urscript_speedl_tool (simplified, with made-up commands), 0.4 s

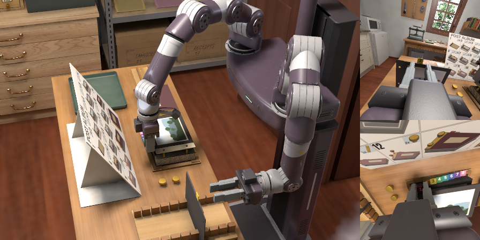R -83 1195 1336, 0 100 0, -26 0 96, 18. L 119 1111 1047, -97 1 -26, -26 -1 97, 28. Base. Camera 2129, 1 63 78, 100 -2 0

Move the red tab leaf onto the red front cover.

right: speedl(in_tool([-0.002, 0.080, 0.000, 0.00, 0.00, 0.00]), a=5)
right: rq_move(228)
left: speedl(in_tool([0.000, 0.000, 0.000, 0.00, 0.00, 0.00]), a=5)
left: rq_move(179)
set_base([0.000, 0.000, 0.000])
